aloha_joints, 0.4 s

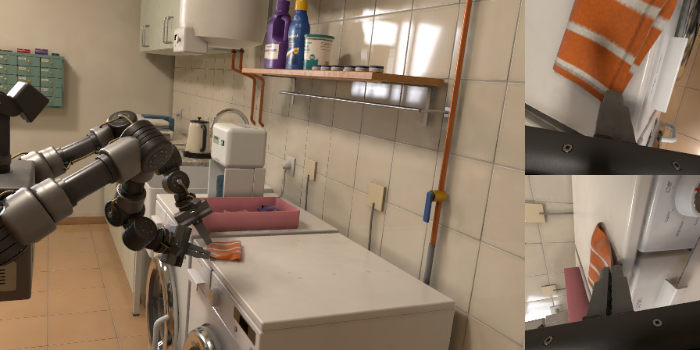R joints 123 -13 -134 122 -75 -52 121, 587 -43 869, 92 11 -37, -31 -32 -89, 2. L joints 118 17 -116 100 -53 -4 -102, 632 86 867, 49 -19 -85, -86 4 -51, 0. Torso joints 527. Base. Camera 168 -1402 1375, 38 91 -18, 92 -38 8
[2.067, 0.304, -2.018, 1.745, -0.931, -0.071, -1.772, 0.00, 2.153, -0.223, -2.332, 2.126, -1.313, -0.899, 2.111, 0.02, 0.527, 0.000, 0.000, 0.000]

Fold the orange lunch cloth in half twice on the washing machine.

[2.066, 0.304, -2.018, 1.744, -0.931, -0.071, -1.772, 0.00, 2.137, -0.187, -2.327, 2.138, -1.310, -0.961, 2.238, 0.00, 0.527, 0.000, 0.000, 0.000]
